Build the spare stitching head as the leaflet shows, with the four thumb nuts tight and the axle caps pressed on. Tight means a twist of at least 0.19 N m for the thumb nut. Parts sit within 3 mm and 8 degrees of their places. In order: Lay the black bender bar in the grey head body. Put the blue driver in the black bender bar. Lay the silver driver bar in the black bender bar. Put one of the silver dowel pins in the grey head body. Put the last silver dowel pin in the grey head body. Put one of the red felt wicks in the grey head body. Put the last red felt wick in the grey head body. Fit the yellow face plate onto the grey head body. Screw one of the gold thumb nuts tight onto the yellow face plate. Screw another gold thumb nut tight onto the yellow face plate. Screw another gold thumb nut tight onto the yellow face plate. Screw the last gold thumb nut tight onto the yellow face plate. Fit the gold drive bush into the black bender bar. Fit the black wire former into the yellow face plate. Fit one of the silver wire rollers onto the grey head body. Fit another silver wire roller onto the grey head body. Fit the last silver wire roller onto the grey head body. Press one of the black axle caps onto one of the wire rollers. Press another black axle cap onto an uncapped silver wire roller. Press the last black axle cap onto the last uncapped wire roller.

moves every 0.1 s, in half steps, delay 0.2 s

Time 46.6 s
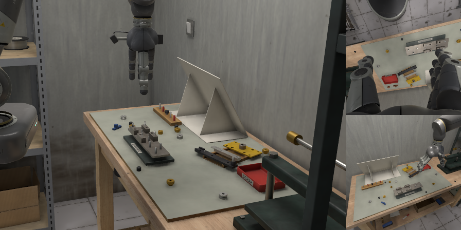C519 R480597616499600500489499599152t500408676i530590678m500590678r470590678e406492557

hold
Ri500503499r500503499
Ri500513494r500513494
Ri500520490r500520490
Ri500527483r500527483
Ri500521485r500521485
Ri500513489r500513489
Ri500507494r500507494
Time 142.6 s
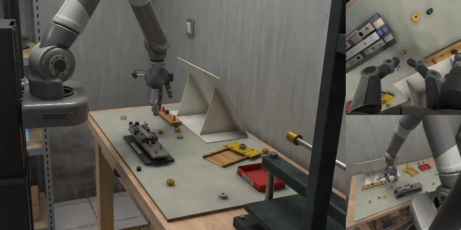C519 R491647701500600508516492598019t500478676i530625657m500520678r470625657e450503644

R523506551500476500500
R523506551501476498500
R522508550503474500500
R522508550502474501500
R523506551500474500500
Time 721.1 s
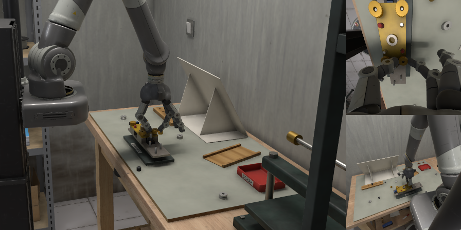C519 R490652656500600501593499537024t500475675i530595676m500522678r470596676e444498638

R500500500500474500500
R500500500500486500500
hold
hold
Rt500498501i500530481m500497501r500529481
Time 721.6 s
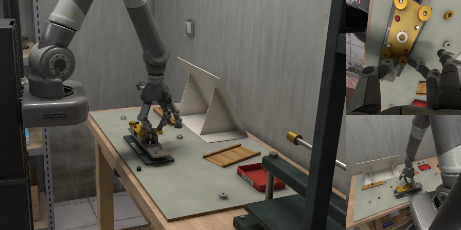C519 R490652656500600501575499566024t500475675i530595676m500522678r470596676e445497637

Rt500502500i500529482m500496499r500527482
Rt500506499i500516490m500490497r500514490
Rt500510497i500498502m500486495r500498502
R498500499500502500500t500507498i500492506m500489496r500495504
R498500499500510500500t500508498i500492506m500488496r500496503
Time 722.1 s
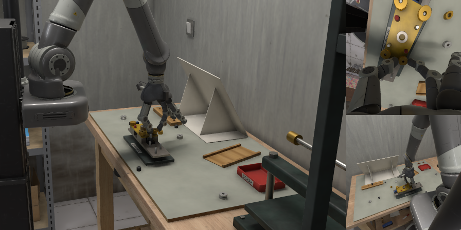C519 R490652657500600501576499566020t500476676i530620661m500520678r470616664e445498637

R500500500500522500500i500493505r500495504
R500500500500536500500t500509497i500492505m500487495
R500500500500548500500m500486495r500497502
R500500500500558500500i500495503r500499501
R499498502500566500500i500495503
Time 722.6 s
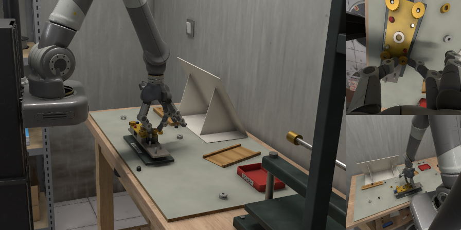C519 R490652656500600501588499547019t500477675i530607670m500520677r470609670e443498639

R500498500500570500500
R500500500500568500500
R500500500500560500500
R500500500501552498500
R500500500501540498500
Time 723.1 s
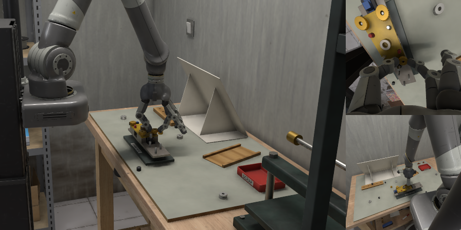C519 R489652655500600501599500485019t500477675i530602674m500519678r470608670e441498643

R500498500500526500500
R500500500500514500500
R500500500500504500500t500507498i500499500m500489496r500499500
Rt500504499m500493498
Rt500503499m500495498
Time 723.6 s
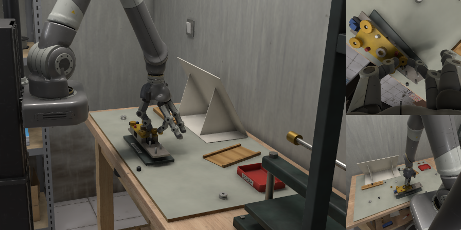C519 R488652655501600501591499458019t500477675i530601674m500519678r470608670e440498645

Rt500503499m500496499r500499501
Rt500501500m500498500r500500501
Rt500499500m500501500
Rt500498500m500502500
Rt500498500
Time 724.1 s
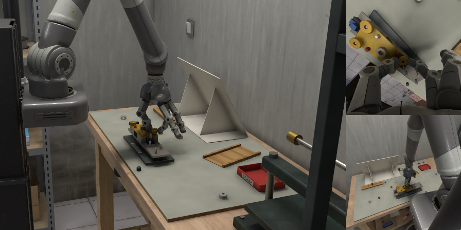C519 R488652655501600501591499458022t500476676i530600674m500521678r470607671e440498645

hold
R500500500
Ri500512493m500502500r500505496
R500500500500498500500i500516490r500513490
R500500500500490500500i500516489r500513491
R500500500500478500500i500513490
R500500500500464500500i500509493r500515488
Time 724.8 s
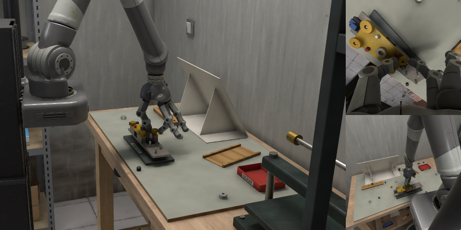C519 R488652655501600501592499462026t500474676i530615665m500524678r470610669e440498645

R500500500500452500500i500506495r500510491
R500500500500442500500r500505496
R500498500500434500500r500503497
R500498500500432500500i500501499
R501500498500432500500
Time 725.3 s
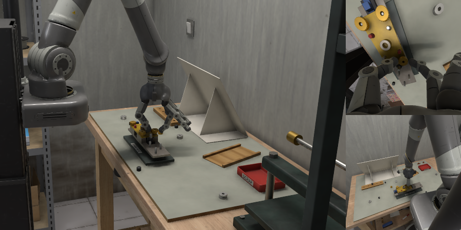C519 R489652655501600501599499510027t500474676i530624658m500524678r470623658e442498641

R501500498500438500500
R500500500500448500500
R500500500500462500500
R498500499500474500500
R500500500500486500500
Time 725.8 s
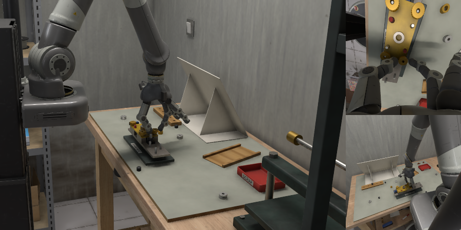C519 R490652656500600501579499561027t500474676i530623658m500524678r470625657e445497636

hold
hold
Rt500504500m500496500
Rt500503499i500501499m500496499r500499501
Rt500503500m500497500r500501500
Rt500503499m500496499r500499501
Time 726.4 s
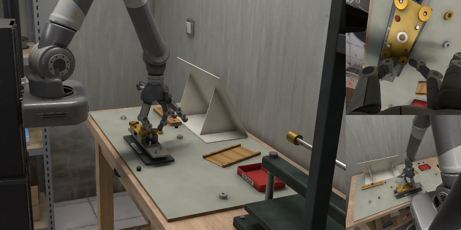C519 R490652656500600501575499566024t500475676i530623658m500522678r470625657e445497636

Rt500506498i500499501m500491497r500495504
Rt500510497i500494505m500486495r500492507
R500500500500502500500i500491507r500492506
R500500500500510500500t500510497i500491507m500486495r500494505
R500498500500522500500i500492506r500495504
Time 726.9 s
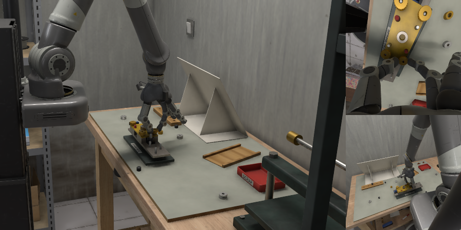C519 R490652656500600501576499565020t500477676i530619662m500520678r470616664e445497636

R500498500500536500500i500492505r500497502
R500500500500548500500
R500500500500560500500
R500498500500566500500i500494503
R500498500500568500500i500493504
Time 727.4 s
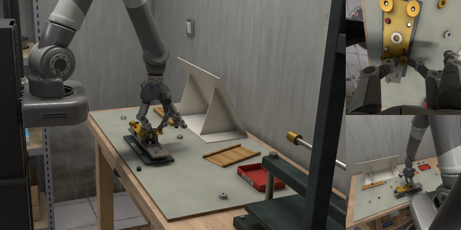C519 R490652656500600501593499537019t500477676i530606671m500520678r470607671e443498639

R500500500500568500500e486502524
R500500500500562500500i500495502r500502499e486502524
R500498500500552500500
R500498500500540500500i500497501
R500500500500528500500i500497501
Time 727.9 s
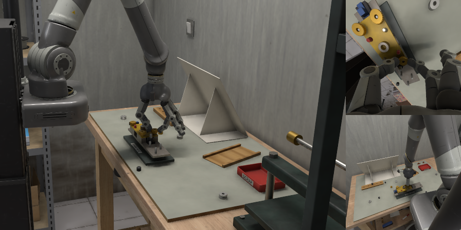C519 R488652655501600501598500480019t500477676i530599675m500520678r470606671e441498644

R500500500500514500500
hold
hold
Rt500505499m500493498
Rt500501500m500499500
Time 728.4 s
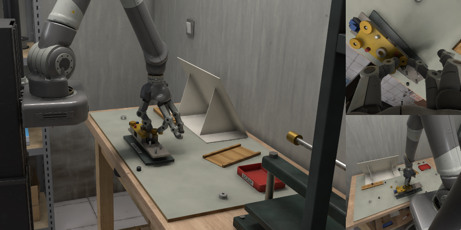C519 R488652655501600501591500458020t500477676i530595676m500520678r470608670e440499646

Rt500499500m500501500
Rt500497500m500503500
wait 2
Ri500509496r500505497
Ri500519490m500501500r500509494
R500500500500494500500i500520488r500507495
R500500500500484500500i500516489r500506495
R500498500500470500500i500512491r500507494
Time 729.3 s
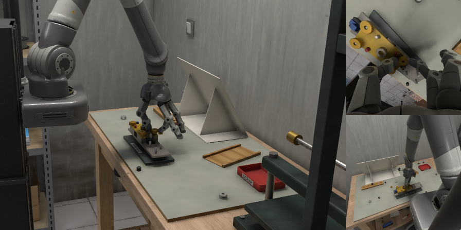C519 R488652655501600501591500459026t500474676i530608670m500524678r470613667e440498645

R500498500500458500500i500509493r500505496
R500500500500446500500r500506495
R500500500500436500500i500502498
R501500498500432500500r500505496
R501500498500432500500
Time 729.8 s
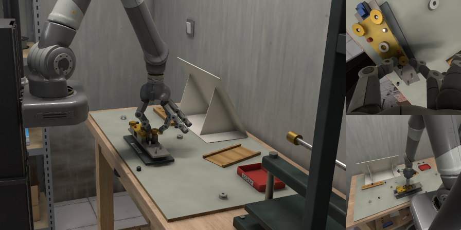C519 R489652655500600501600500497027t500474676i530624658m500524678r470619662e442498642

R500500500500436500500r500504496
R500500500500442500500
R500500500500454500500r500502498
R500500500500468500500
R500500500500480500500
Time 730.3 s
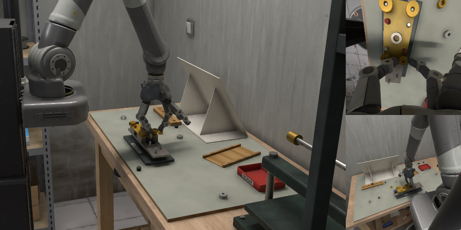C519 R490652656500600501585499552027t500474676i530624657m500524678r470623658e444498638

hold
hold
Rt500504500m500496500
Rt500503499i500499501m500496499r500499501
Rt500506498i500495504m500492497r500495504
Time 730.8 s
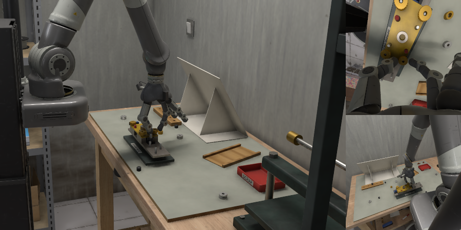C519 R490652657500600501575499566027t500474676i530625657m500524678r470625657e445497637

Rt500509497i500493506m500488496r500493506
R500500500500502500500t500509497i500492506m500487496r500492506
R500498500500510500500t500509497i500492506m500487496r500492506
R500498500500522500500t500509497i500492506r500492506
R500500500500536500500i500492505r500492505
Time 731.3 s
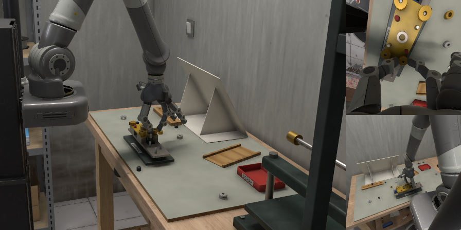C519 R490652656500600501577499564020t500477675i530617663m500520677r470617663e445497637

R500498500500548500500t500510497i500492505r500492505
R500498500500558500500i500492505r500492505
R500500500500566500500i500492505r500492505
R500498500501570498500t500509497i500492505m500487495r500492505
R500498500501568498500i500493503r500492504
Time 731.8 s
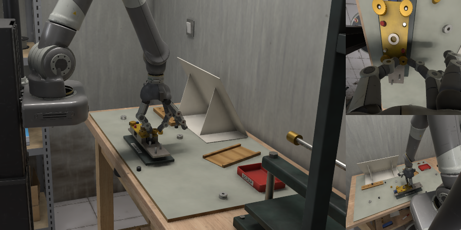C519 R490652656500600501595500531019t500477675i530606671m500520677r470606670e443498639

R500500500500560500500
R500500500500552500500
R500498500500540500500i500498501r500498501
R500498500500526500500
R500500500500514500500
